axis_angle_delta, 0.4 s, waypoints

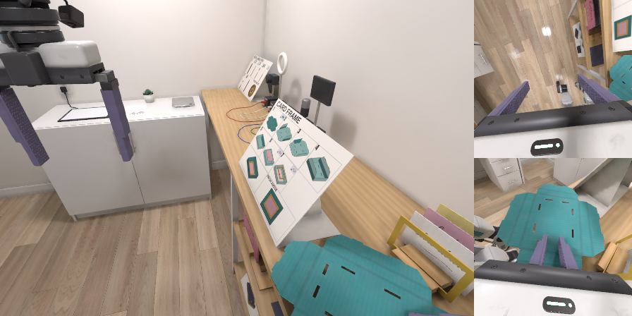R 289 -327 67, 47 53 -70, 74 -67 0, 28. L 499 216 320, 0 0 -100, 0 -100 0, 128. Base. Head -5 32. Camera 159 -9 509, 85 -8 -53, -10 -100 0

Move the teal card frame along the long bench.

right position: 0.5 0.2 -3.8; rotation: -0.04 -0.03 -1.00 1.1; gripper: 0.0
left position: 0.0 0.0 0.0
base: 0.0 0.0 0.0
